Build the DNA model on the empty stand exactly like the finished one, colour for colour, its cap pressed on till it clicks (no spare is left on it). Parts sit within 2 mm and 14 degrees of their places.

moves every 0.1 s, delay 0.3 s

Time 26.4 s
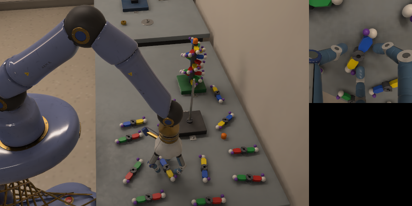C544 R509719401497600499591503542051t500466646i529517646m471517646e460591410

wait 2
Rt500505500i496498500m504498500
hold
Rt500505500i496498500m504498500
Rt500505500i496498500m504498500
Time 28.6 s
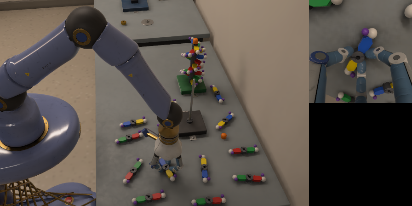C544 R509720400497600499591503542018t500478646i512509644m489510644e461592410

R501464503500502500500
R502459506500502500500
R504457510500503500500
R507458515500503500500i496495498m506489495
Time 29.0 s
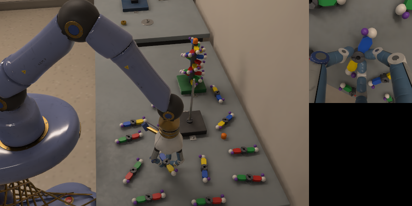C544 R509711400498600499591502542018t500478646i512509644m489509644e456587410

R509460518500503501500
R511461521500504501500
R511462524500504500500
R511463527500504500500i497495498m505488495
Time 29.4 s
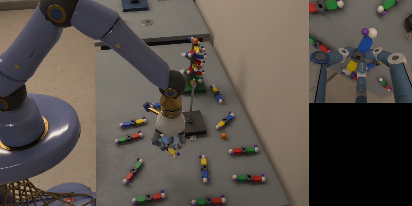C544 R511693405498600499592502538018t500478646i512509644m489509644e448579413

R512463528500505500500
R513465527500505501500
R513466527500504501500
R514467528501504500500
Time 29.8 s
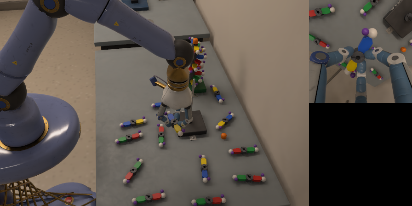C544 R515676415498600499594502533018t500478646i512509644m489509644e444576418

R515467529501505500500i498495498
R515473530500505500500
R516483533500504500500
R516493533500503500500i499495499m505488495
